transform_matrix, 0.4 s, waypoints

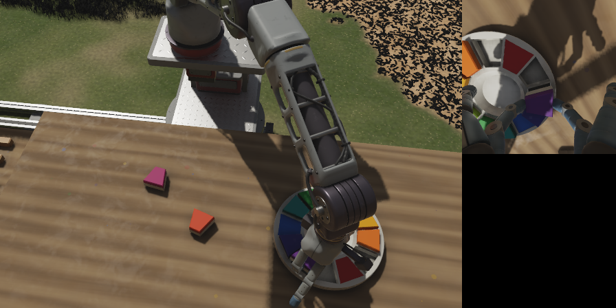R 922 365 899, 0 0 -100, 82 -57 0, 126, tips 18 -98 131, 18 104 128, -18 29 147, -18 -29 147. Camera 1249 227 1716, -57 -7 -82, -12 99 0
matrix: 0.568 0.823 0.003 0.922 0.823 -0.568 0.000 0.365 0.002 0.002 -1.000 0.899; gripper: 0.126; thumb: 0.018 -0.098 0.131; index: 0.018 0.104 0.128; middle: -0.018 0.029 0.147; ring: -0.018 -0.029 0.147

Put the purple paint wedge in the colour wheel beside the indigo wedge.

matrix: 0.568 0.823 0.003 0.922 0.823 -0.568 0.000 0.366 0.002 0.002 -1.000 0.892; thumb: 0.018 -0.098 0.132; middle: -0.018 0.014 0.143; ring: -0.018 -0.015 0.144
